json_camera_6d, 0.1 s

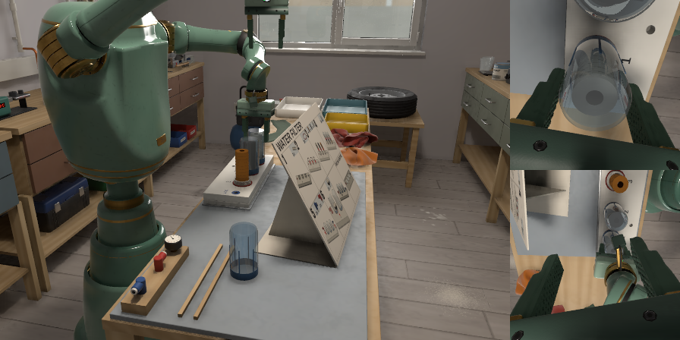R 29 -334 1137, 0 93 36, -100 1 -3, 67. L 4 -106 1385, 1 93 36, -95 -11 30, 58. Base. Camera 539, 0 -93 -36
{"right": {"position": [0.029, -0.334, 1.137], "rotation": [0.030, 0.358, -0.933, -1.000, 0.010, -0.028], "gripper": 0.067}, "left": {"position": [0.004, -0.106, 1.385], "rotation": [-0.324, 0.343, -0.882, -0.946, -0.111, 0.304], "gripper": 0.058}, "base": [0.000, 0.000, 0.000]}

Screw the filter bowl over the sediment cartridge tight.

{"right": {"position": [0.028, -0.334, 1.136], "rotation": [0.030, 0.359, -0.933, -1.000, 0.010, -0.028], "gripper": 0.067}, "left": {"position": [0.003, -0.105, 1.384], "rotation": [-0.752, 0.243, -0.612, -0.659, -0.273, 0.701], "gripper": 0.052}, "base": [0.000, 0.000, 0.000]}
